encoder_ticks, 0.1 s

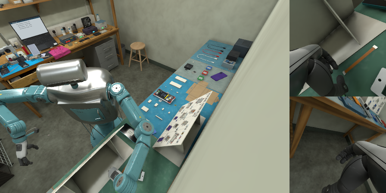R joints 10 93 -11 144 47 -61 66, 418 -321 -23, -8 0 -100, 100 0 -8, 75, tips 15 2 124, 21 91 125, 4 92 125. L joints 87 37 -57 65 103 -108 -95, 565 256 18, 1 2 -100, 58 82 2, 9, tips 18 -30 106, 18 -64 107, 6 -43 74. Torso joints 146. Base. Camera 732 417 846, -68 0 -73, 2 100 -2
2163,3103,1923,3684,2586,1353,2800,75,15,2,124,21,91,125,4,92,125,3043,2469,1396,2786,3222,823,972,9,18,-30,106,18,-64,107,6,-43,74,146,0,0,2048

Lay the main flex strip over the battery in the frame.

2163,3102,1924,3684,2586,1352,2799,74,15,2,124,21,92,125,4,91,125,3029,2475,1397,2803,3221,834,976,10,18,-29,106,17,-64,108,6,-44,74,146,0,0,2048
